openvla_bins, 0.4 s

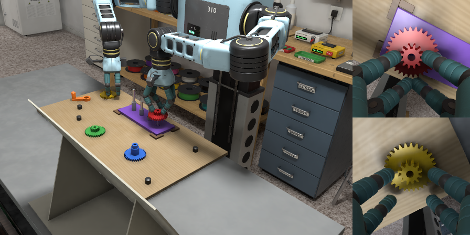R -238 -107 1342, -4 87 49, -16 -49 86, 36, tips 19 -26 131, 19 26 131, -19 26 131, -19 -27 131. L -51 -33 1142, -4 90 42, -93 -19 32, 21, tips 19 19 131, 19 -18 131, -19 -4 131, -19 7 131. Base. Camera 608, 4 -87 -49

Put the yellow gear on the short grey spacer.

128 129 128 128 128 128 37 128 134 128 128 122 128 128 123 128 128 133 128 127 135 132 128 128 128 13 128 129 128 128 127 128 128 127 128 128 129 128 128 128 128
